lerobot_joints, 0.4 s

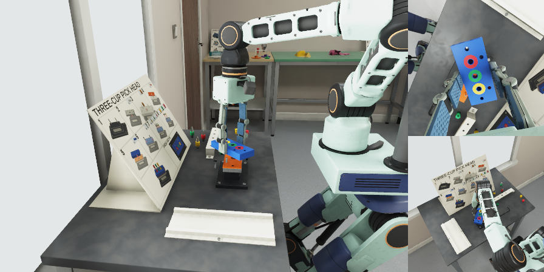R joints 88 -51 78 118 53 81 21, 384 152 977, 2 5 -100, 75 66 5, 52. Torso joints 280. Camera 389 923 1314, 9 -92 -38, -100 -8 -2
{"j1.pos": 88.5, "j2.pos": -50.6, "j3.pos": 78.1, "j4.pos": 117.7, "j5.pos": 52.9, "j6.pos": 81.4, "j7.pos": 21.0, "grip.pos": 37, "t1.pos": 280.2}

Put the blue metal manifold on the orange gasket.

{"j1.pos": 93.1, "j2.pos": -58.7, "j3.pos": 75.0, "j4.pos": 121.0, "j5.pos": 57.0, "j6.pos": 85.1, "j7.pos": 47.9, "grip.pos": 30, "t1.pos": 280.3}
